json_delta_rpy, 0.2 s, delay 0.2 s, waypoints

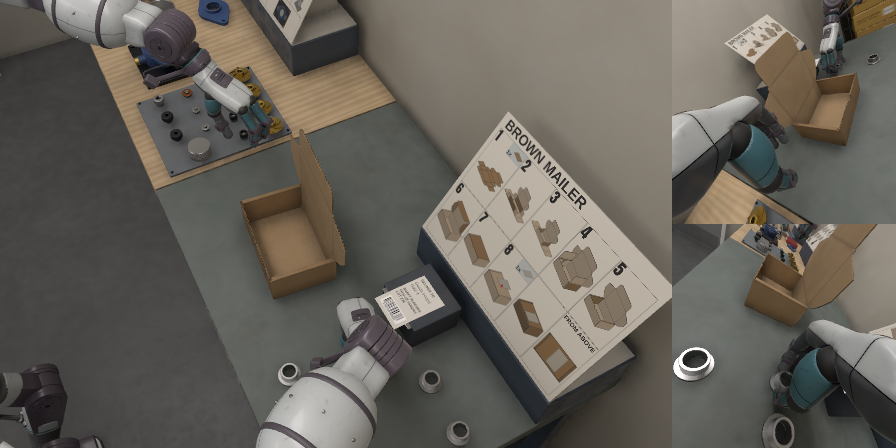R 762 -294 23, 1 0 -100, 34 94 0, 27, tips 21 34 153, 30 80 154, 6 83 154. L 741 205 157, 8 -10 -99, -65 75 -13, 48, tips 21 -23 153, 30 -92 155, 6 -93 155. Base. Camera 488 -785 1201, 26 53 -81, 90 -44 0

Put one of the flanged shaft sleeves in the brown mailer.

{"right": {"position": {"x": 0.0, "y": 0.0, "z": 60.0}, "rotation": {"roll": 0.0, "pitch": 0.0, "yaw": -0.3}, "grip": 0.11, "thumb": {"thumb_x": 0.8, "thumb_y": 9.5, "thumb_z": -1.5}, "index": {"index_x": -0.6, "index_y": -5.4, "index_z": -1.5}, "middle": {"middle_x": -0.2, "middle_y": -3.1, "middle_z": -1.1}}, "left": {"position": {"x": -0.4, "y": 0.7, "z": -0.6}, "thumb": {"thumb_x": -0.1, "thumb_y": 0.4, "thumb_z": 0.0}, "index": {"index_x": 0.0, "index_y": -0.1, "index_z": 0.0}, "middle": {"middle_x": 0.0, "middle_y": 0.7, "middle_z": 0.0}}, "base": {"forward": 0.3, "left": -0.5, "turn_left": 0.0}}
